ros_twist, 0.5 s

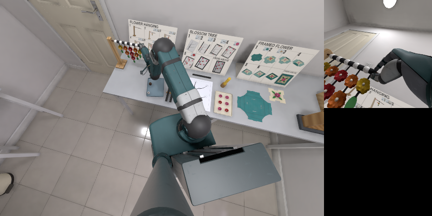R 731 155 252, 97 21 -13, 13 1 99, 4, tips 17 33 124, 16 59 125, 7 45 63. Base. Camera -6 160 836, 35 -8 -93, -22 -97 0

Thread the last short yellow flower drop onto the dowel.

twist: {linear: {x: 0.000, y: 0.000, z: 0.000}, angular: {x: 0.00, y: 0.00, z: 0.00}}
gripper: {position: 0.010}
thumb: {thumb_x: -0.002, thumb_y: -0.028, thumb_z: 0.006}
index: {index_x: -0.004, index_y: 0.028, index_z: 0.007}
middle: {middle_x: 0.000, middle_y: 0.000, middle_z: 0.000}
cmd_vel: {linear: {x: 0.000, y: 0.000}, angular: {z: 0.000}}
